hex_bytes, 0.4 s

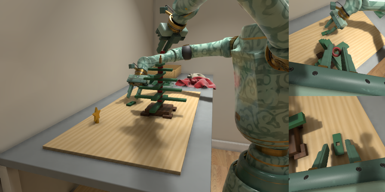R -60 288 1042, -29 73 -61, -90 1 44, 40. L 76 44 897, -32 73 61, 89 1 45, 21. Base. Camera 341, 0 26 96, 100 0 0

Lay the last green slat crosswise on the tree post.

7BD80890A7F3806803A238138088B0800800800FFF800800800
